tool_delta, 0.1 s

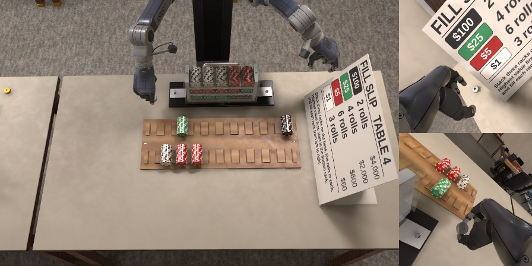R -209 1230 737, 0 100 0, 0 0 -100, 14, tips 15 26 124, 15 65 125, 7 45 63, -10 43 56, -22 42 51. L 398 1171 811, -1 100 0, -97 -1 23, 33, tips 15 -14 124, 15 -80 126, 6 -44 75, -10 -40 66, -21 -39 59. Base. Camera 1303, -3 90 43, 100 3 0

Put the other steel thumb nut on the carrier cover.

R518489503500500500487t501514496i502487496m500500500r500499500l501499500 L493473524500500499496t500498500i500504500m500500500r500500500l500500499 B500500500
